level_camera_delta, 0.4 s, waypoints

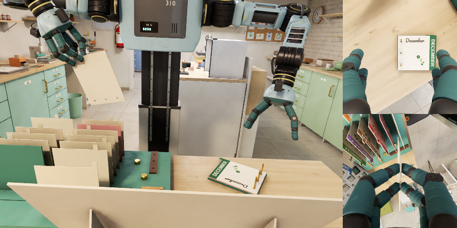R -264 84 677, 49 87 8, 31 -26 91, 0, tips 19 -5 130, 19 6 131, -19 6 131, -19 -5 130. L 305 261 637, -23 91 -36, -84 0 54, 112, tips 18 66 131, 19 -66 131, -19 -66 131, -19 66 131. Base. Camera 441, 1 33 94, 100 -4 0

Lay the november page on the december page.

R634523503519542463500t500520488i500467476m500467476r500530478 L500500500500500500500t500500500i500500500m500500500r500500500 B500500500
